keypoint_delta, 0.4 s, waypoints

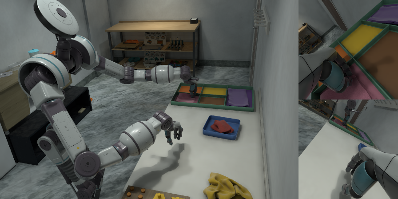R 76 956 1339, 5 100 7, 59 -8 80, 41, tips 21 27 153, 30 88 155, 6 88 155. L 278 995 1980, -5 100 -8, -49 -10 -86, 0, tips 23 -51 150, 30 -70 152, 6 -73 153. Base. Camera 1024, -3 45 89, 100 7 0

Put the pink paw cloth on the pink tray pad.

R500500500497500497502500504t500501500m500500500 L500500502497500492505502505t499506502i500498501m500499500 B500500500
